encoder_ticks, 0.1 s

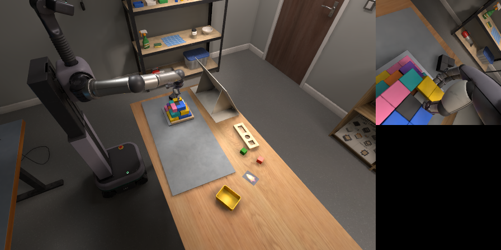R joints 102 29 55 60 -51 -65 -68, 580 -158 936, -3 -37 -93, 5 93 -37, 37, tips 12 14 105, 20 64 106, 5 64 106, -9 34 55. Torso joints 813. Base. Camera 249 -1102 1820, 26 60 -76, 91 -41 -1
3204,2374,2675,2733,1473,1313,1274,37,12,14,105,20,64,106,5,64,106,-9,34,55,813,0,0,2048

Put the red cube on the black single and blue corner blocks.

3205,2386,2673,2731,1475,1309,1259,37,12,14,105,20,64,106,6,64,105,-8,34,54,813,0,0,2048
